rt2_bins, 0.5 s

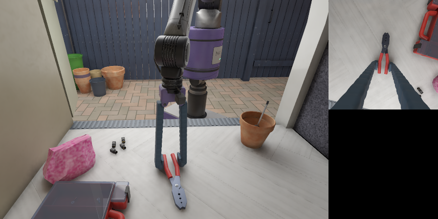R 415 -821 533, 0 0 -100, -62 -79 0, 58. Camera 758 -1225 1043, -60 64 -47, 73 68 0

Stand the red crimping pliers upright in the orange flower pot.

0 143 116 193 128 128 128 186
